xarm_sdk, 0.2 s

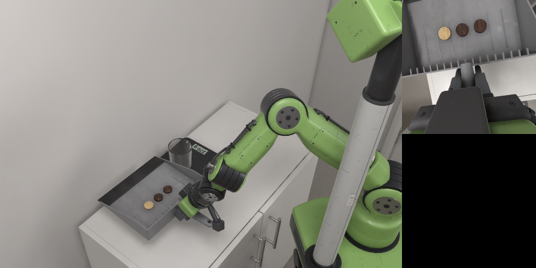R 164 479 125, 34 33 -88, 69 -73 -1, 26. Camera -602 514 1128, 73 -8 -68, -11 -99 0
arm.set_servo_cartesian([163.6, 478.8, 125.2, -179.7, -28.4, 43.1])
arm.set_gripper_position(236)

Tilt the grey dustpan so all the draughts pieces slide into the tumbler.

arm.set_servo_cartesian([171.5, 454.4, 166.9, -175.3, -28.9, 39.5])
arm.set_gripper_position(0)
